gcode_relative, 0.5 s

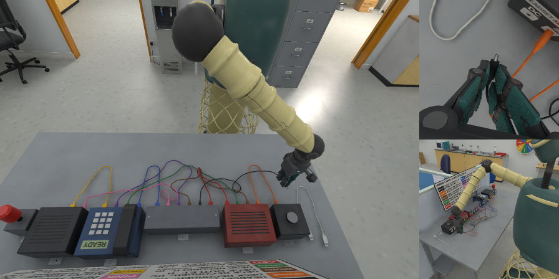R 656 136 894, 0 0 -100, 28 -96 0, 11. Base. Camera 1024 -234 1593, -64 7 -77, 3 100 6

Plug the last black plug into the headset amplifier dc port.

G91 G1 X50.0 Y-1.6 Z-28.6 A-0.1 B0.2 C-13.9 S0.0
